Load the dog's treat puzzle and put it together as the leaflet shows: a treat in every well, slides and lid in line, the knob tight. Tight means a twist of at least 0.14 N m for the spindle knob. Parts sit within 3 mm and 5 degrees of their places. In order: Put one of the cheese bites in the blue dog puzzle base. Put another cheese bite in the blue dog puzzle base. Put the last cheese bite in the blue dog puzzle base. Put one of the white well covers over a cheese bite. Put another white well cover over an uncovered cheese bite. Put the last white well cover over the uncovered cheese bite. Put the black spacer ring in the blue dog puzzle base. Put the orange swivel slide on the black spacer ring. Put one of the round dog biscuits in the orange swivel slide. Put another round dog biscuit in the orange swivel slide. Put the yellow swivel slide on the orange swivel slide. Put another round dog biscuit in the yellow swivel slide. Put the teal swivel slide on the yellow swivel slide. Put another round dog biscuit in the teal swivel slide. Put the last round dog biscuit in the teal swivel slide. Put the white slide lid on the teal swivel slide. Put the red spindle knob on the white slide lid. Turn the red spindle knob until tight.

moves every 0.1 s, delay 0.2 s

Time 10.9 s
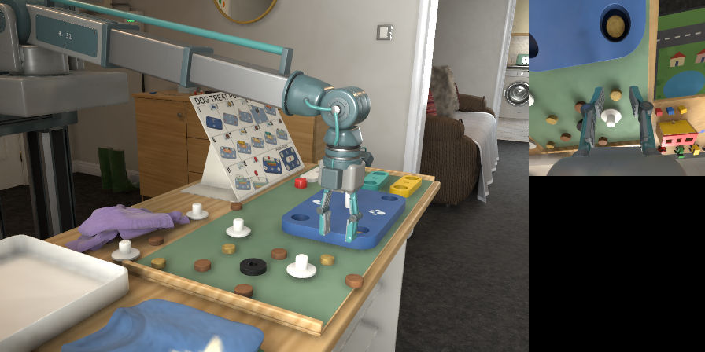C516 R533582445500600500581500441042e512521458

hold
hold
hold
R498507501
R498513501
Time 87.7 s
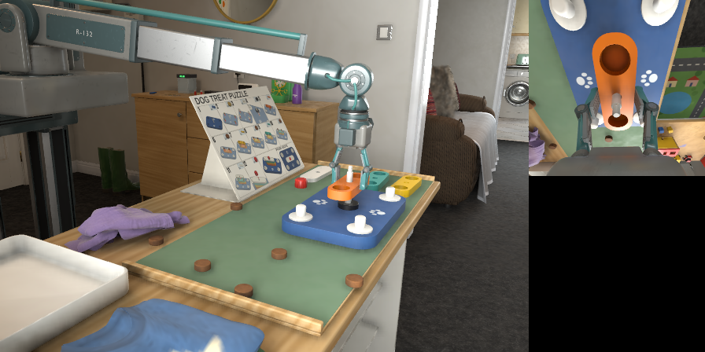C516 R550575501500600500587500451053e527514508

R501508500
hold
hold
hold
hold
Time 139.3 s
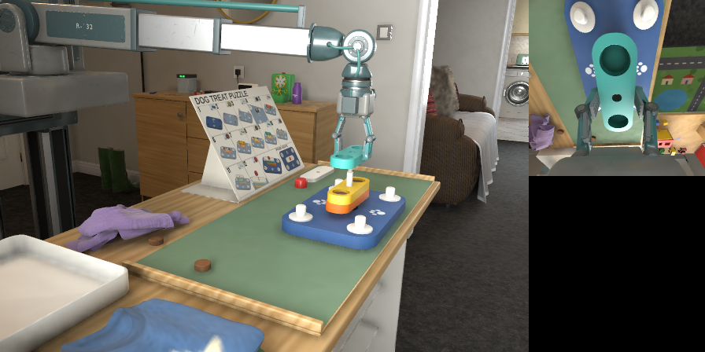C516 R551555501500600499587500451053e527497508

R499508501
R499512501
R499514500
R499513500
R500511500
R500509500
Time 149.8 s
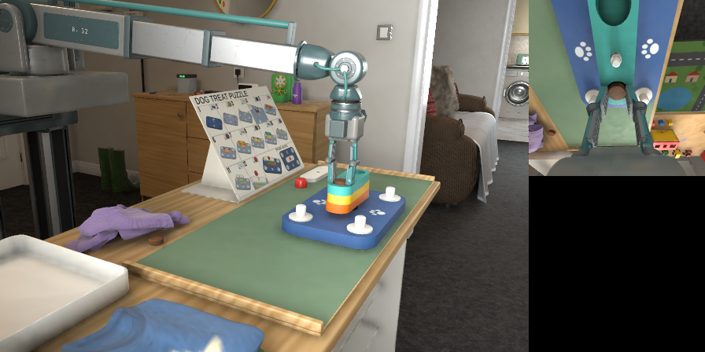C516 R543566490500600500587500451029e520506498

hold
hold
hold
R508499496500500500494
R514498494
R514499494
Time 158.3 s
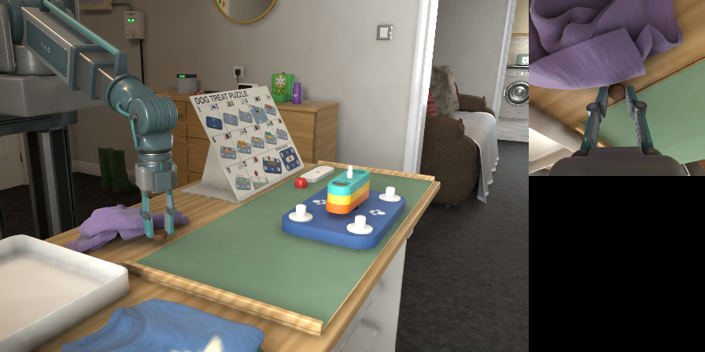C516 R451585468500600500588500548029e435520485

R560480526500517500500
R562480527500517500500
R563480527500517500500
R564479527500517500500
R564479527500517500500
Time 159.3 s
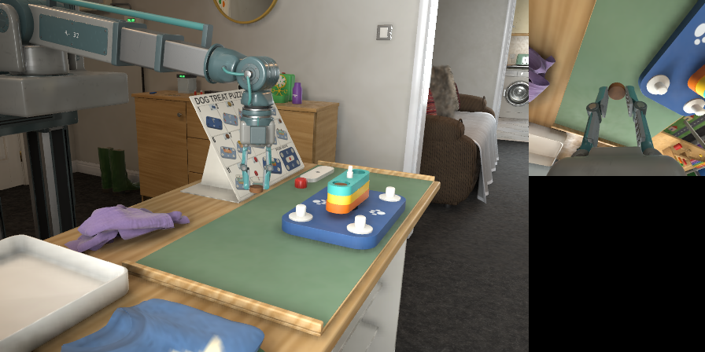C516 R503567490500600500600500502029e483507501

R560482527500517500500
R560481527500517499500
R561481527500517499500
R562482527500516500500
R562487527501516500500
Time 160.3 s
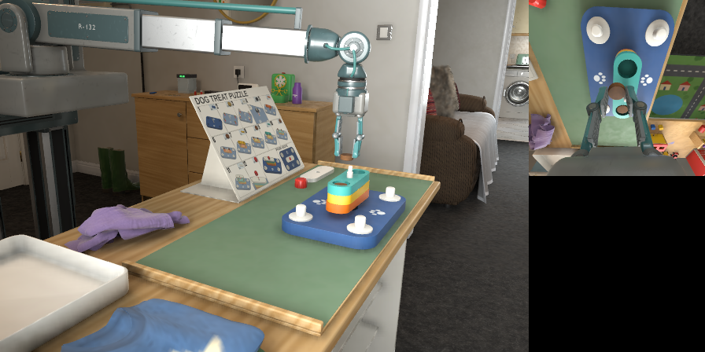C516 R553557512500600499589500455029e531499518

hold
hold
R500500500500500499500
hold
hold
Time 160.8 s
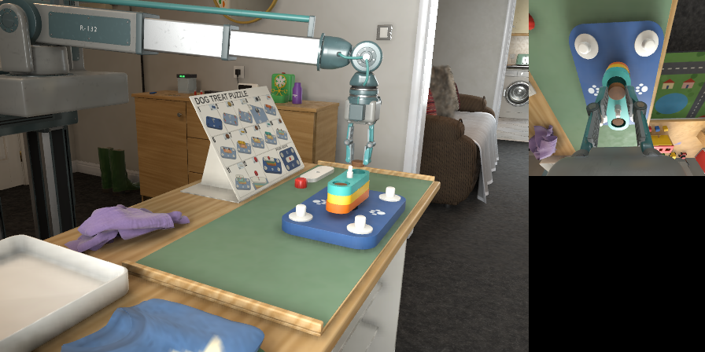C516 R557560514499600500587500451029e533502519

R500505500
R500510500
R500513500
R500512500
R500509500
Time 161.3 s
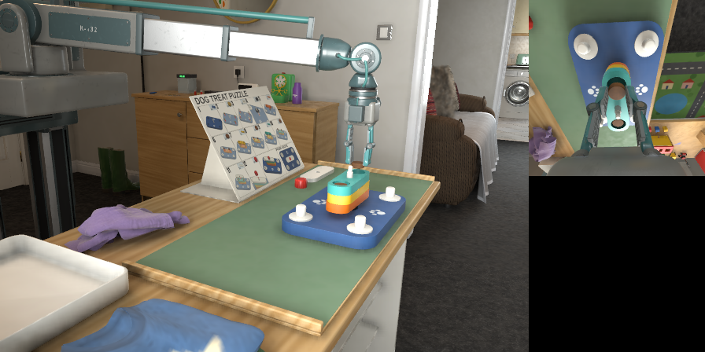C516 R557563514500600500587500451029e533504519

R500507500
hold
R500502500500500500504
hold
hold
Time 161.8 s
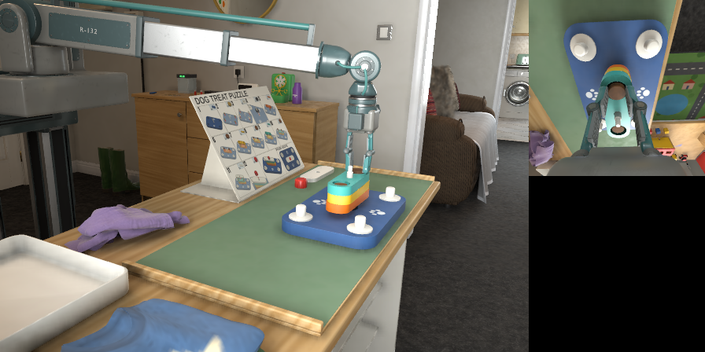C516 R557566513500600500587500451029e533506519

hold
hold
hold
R492498505500500500493
R486497508
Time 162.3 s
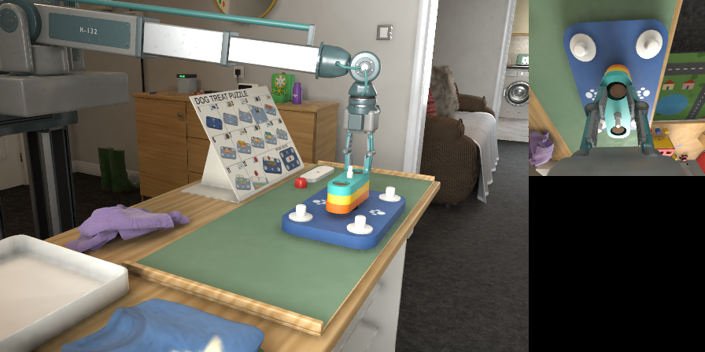C516 R557566513500600500587500451033e533506519

R486498508
R492501505
R498505502
R500507500
R500506500
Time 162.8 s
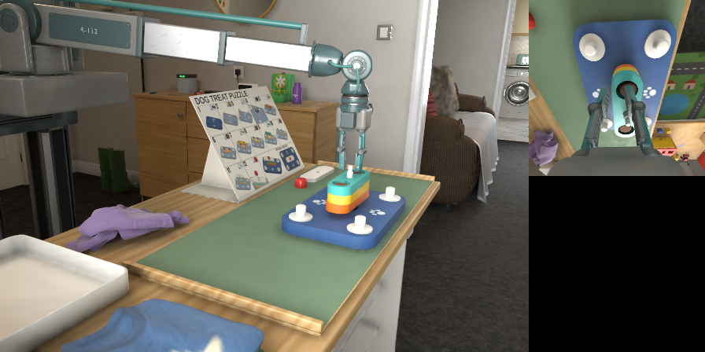C516 R553566516500600500587500451026e529506521

R500503500500500500494
hold
hold
R501502501
hold
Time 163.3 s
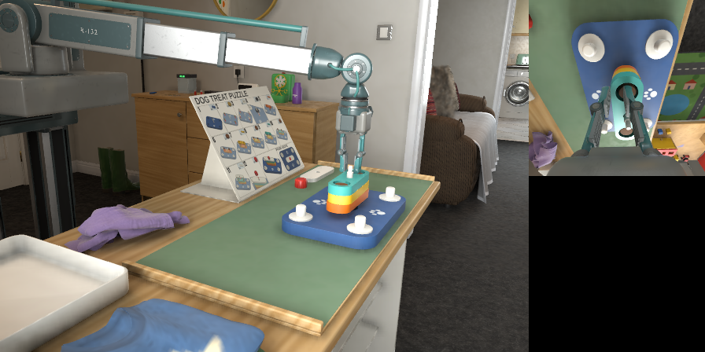C516 R553567516500600499587500451020e529507521

R501501500
hold
R500497500
R501494499501500500514
R507492495
R513494492
R512496493
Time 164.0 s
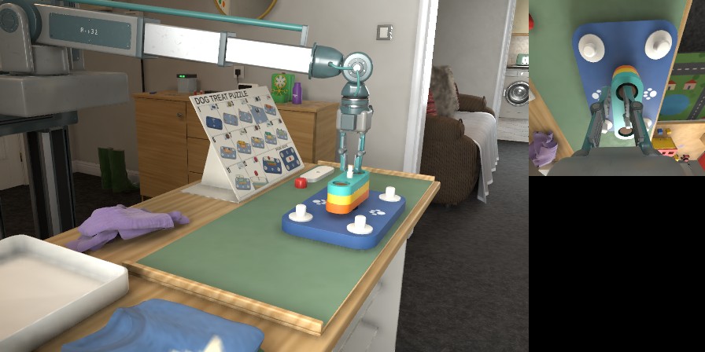C516 R554565516500600500587500451028e529506521

R507499496
hold
hold
hold
hold
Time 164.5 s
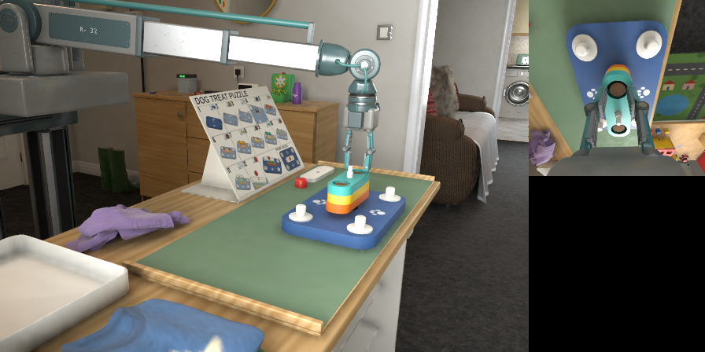C516 R557565514500600500587500451034e533505519

hold
R499493507
R498487516500500500536
R494490533
R491499548499501500500
R490509559
R490513564500501500500
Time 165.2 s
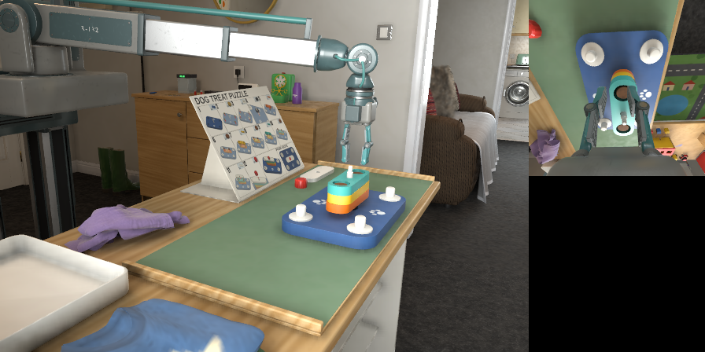C516 R555562523500600500587500451042e531503527

R489515565
R487515565
R488516565500501500500
R489516564
R489517563
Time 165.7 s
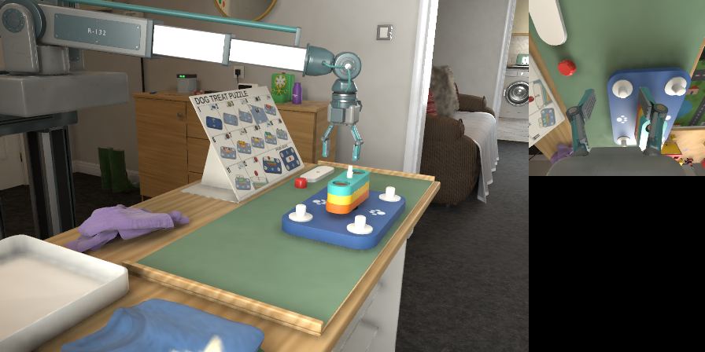C516 R551568550500600499587500450070e526508551

R489517563501501500500
R488516563
R488516563
R489518560
R490520554
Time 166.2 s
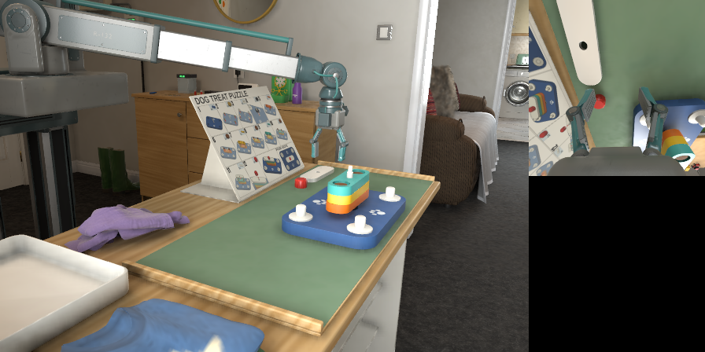C516 R547575577500600500586500449070e522514575

R493522541500501500500
R495522528
R497516515
hold
hold
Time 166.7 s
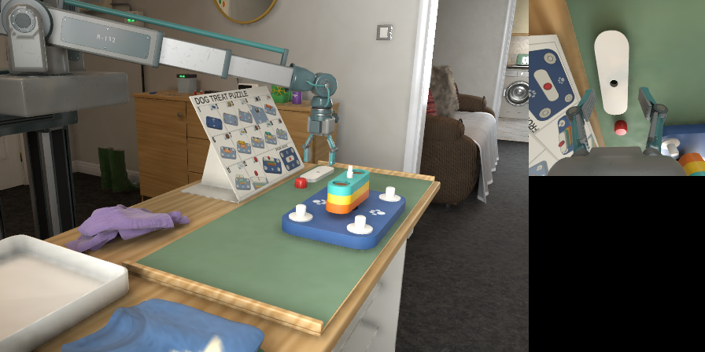C516 R544584594500600499585499448070e520522589

hold
R500507500
R500513500
R499517500
R499516500
R499512500
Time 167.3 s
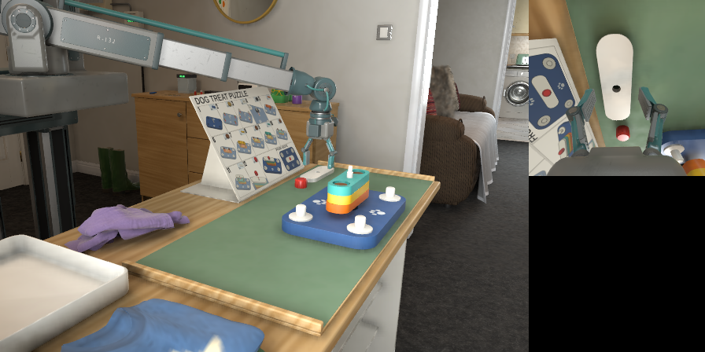C516 R544586594500600500585500448070e520525590

R500507500
R500503500
hold
hold
R500500500500500500477
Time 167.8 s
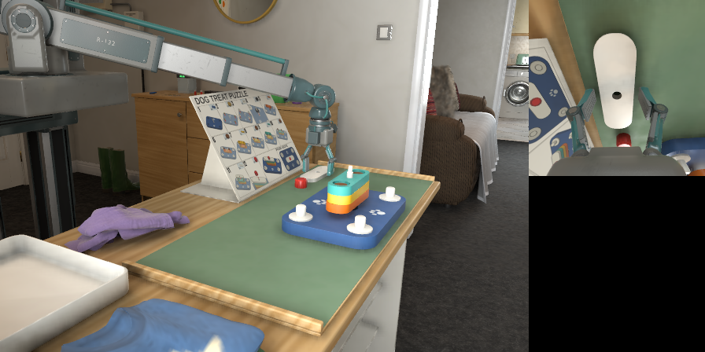C516 R544591594500600500585500448070e520528590

hold
hold
hold
hold
hold
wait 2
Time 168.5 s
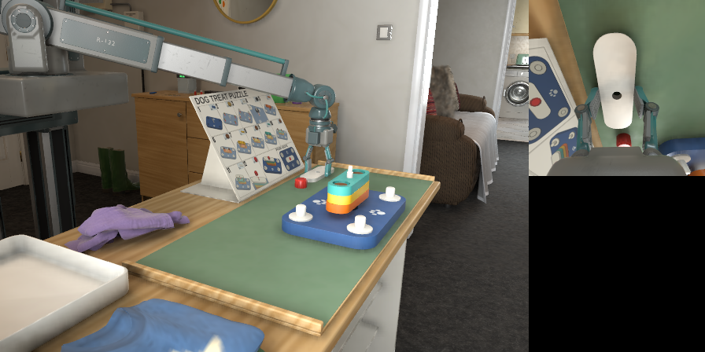C516 R544590594500600500585500448054e520528590

R500498500500500501490
R500488498
R501475494
R502463479
R503458463
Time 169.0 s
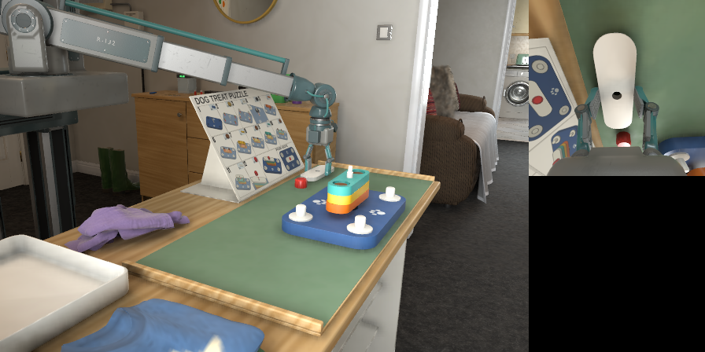C516 R544587594499600500585500448053e520525589

R504461448
R506466440500499500500
R507471435
R508475433
R508478432
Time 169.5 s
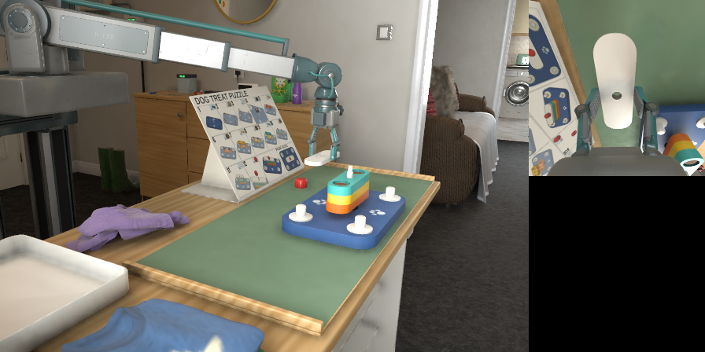C516 R545572573500600500586500449053e521511571

R507480432500499500500
R507481432
R506481432
R505480432
R504480433
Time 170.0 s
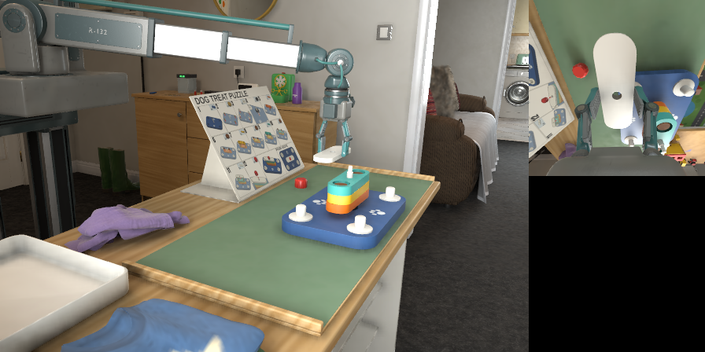C516 R548563544499600500586501450053e524504546

R504480433
R505480434500499500500
R505483436
R506490440
R504500451499499500500
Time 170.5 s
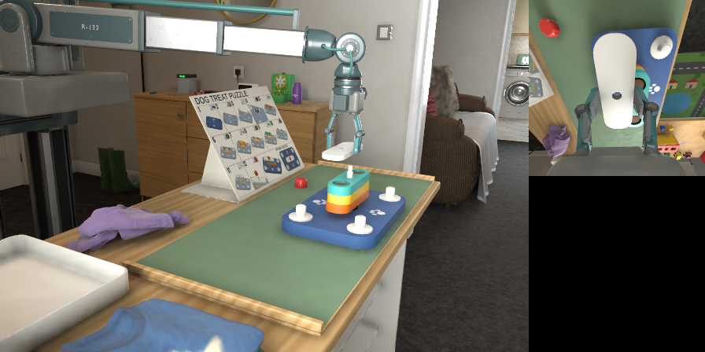C516 R550554516500600501587501450053e526496521

R503508465
R501509481
hold
hold
hold
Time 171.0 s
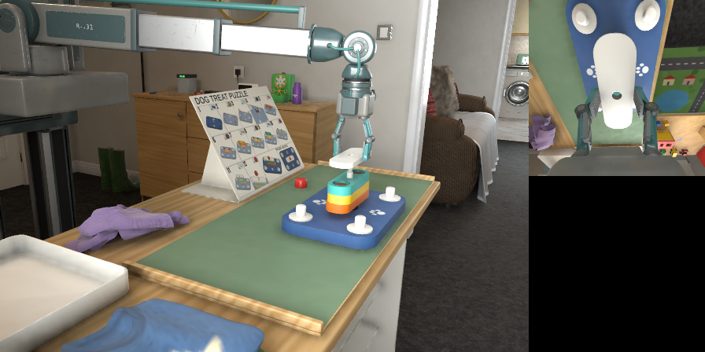C516 R551556502499600500587501451053e527498508

R500500500
hold
R500502500
R499505500
R499509500
R499512499
R500512499
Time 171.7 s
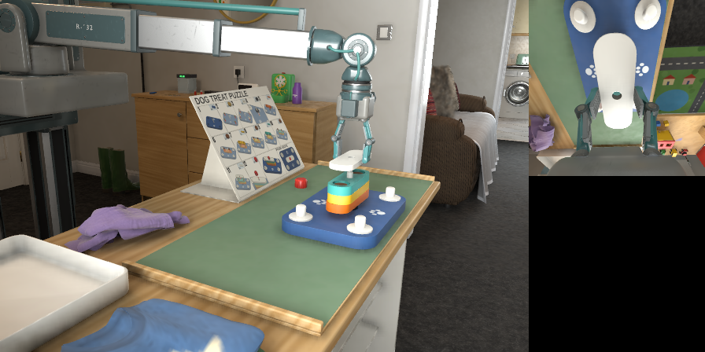C516 R550558502500600500587500451053e527499508

R500512500
R500511500
R500511500
R500510500
R500509500
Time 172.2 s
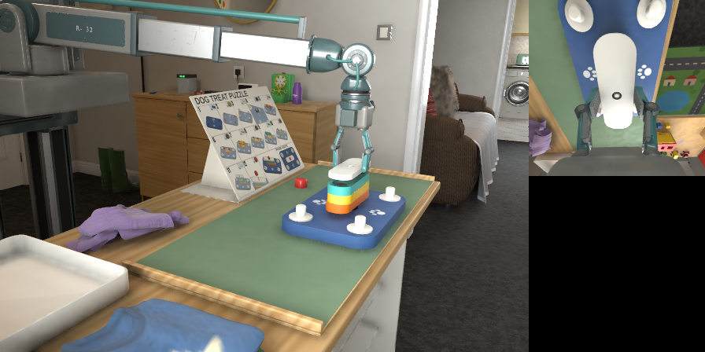C516 R550563501500600500587500451053e527504508

R500507500
hold
hold
hold
R500500500500500500514
